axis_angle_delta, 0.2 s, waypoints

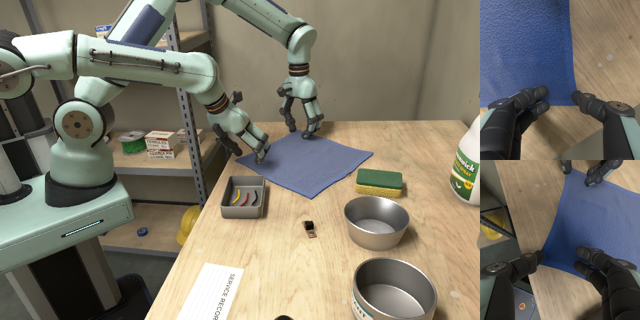R 228 584 917, -8 44 -90, 93 35 9, 55, tips 0 -40 176, 15 38 178, -15 38 178. L 185 812 905, 0 1 -100, -99 -14 0, 41, tips 0 33 176, 15 -31 178, -15 -31 178. Camera 907 180 1318, -77 43 -47, 53 84 -10

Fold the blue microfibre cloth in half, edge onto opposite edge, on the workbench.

right position: 0.0 0.0 -0.3; gripper: 5.5; thumb: 0.0 0.0 0.0; index: 0.0 0.0 0.0; middle: 0.0 0.0 0.0
left position: 0.0 0.0 -0.5; gripper: 4.1; thumb: 0.0 0.0 0.0; index: 0.0 0.0 0.0; middle: 0.0 0.0 0.0
